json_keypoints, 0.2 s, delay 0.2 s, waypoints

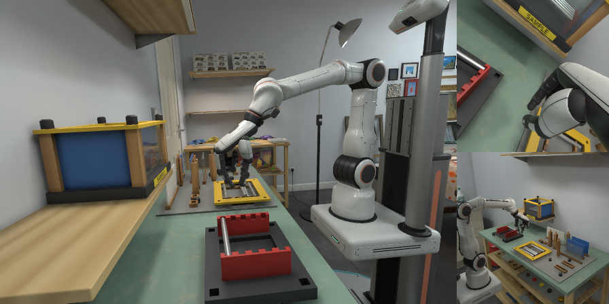R 531 126 120, -8 1 -100, 100 0 -8, 1, tips 21 50 176, 23 83 178, 9 62 105, -14 57 94, -30 55 85. Base. Camera 599 813 342, -7 -98 -18, -100 8 -5
{"arm": {"points": [540.9, 125.2, 239.1, 520.5, 126.1, 120.4, 541.7, 126.2, 118.6], "thumb": [21.3, 50.2, 176.3], "index": [22.8, 83.5, 178.1], "middle": [9.0, 62.2, 105.3], "ring": [-14.3, 57.3, 94.1], "little": [-29.9, 55.3, 84.6]}, "base": [0.0, 0.0, 0.000]}

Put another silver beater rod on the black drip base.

{"arm": {"points": [544.2, 82.0, 234.5, 512.2, 82.0, 118.4, 533.1, 81.9, 114.6], "thumb": [21.4, 50.6, 176.3], "index": [22.6, 82.9, 178.1], "middle": [9.0, 61.7, 104.8], "ring": [-14.3, 57.4, 94.1], "little": [-29.7, 55.3, 84.4]}, "base": [0.1, 0.4, 0.000]}
